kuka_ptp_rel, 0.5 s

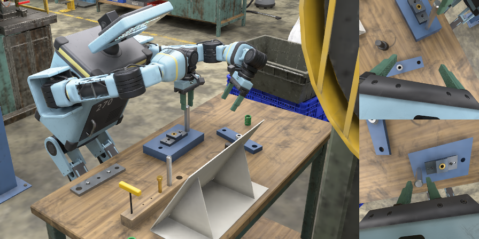R joints 135 -6 -90 84 -74 90 -87, 415 119 158, 0 0 -100, -5 -100 0, 36. L joints 122 40 -81 71 119 -105 -94, 546 238 160, -34 -37 -86, -74 67 0, 110. Torso joints 382. Base. Camera 1330 -1248 940, -51 73 -46, 82 57 -1

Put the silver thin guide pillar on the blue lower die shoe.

R: PTP_REL {A1 1.96, A2 11.74, A3 0.32, A4 5.01, A5 1.91, A6 2.53, A7 -6.25}
L: PTP_REL {A1 0.60, A2 0.14, A3 -1.35, A4 0.04, A5 0.71, A6 0.61, A7 -0.39}
SET_torso({t1 0.8})
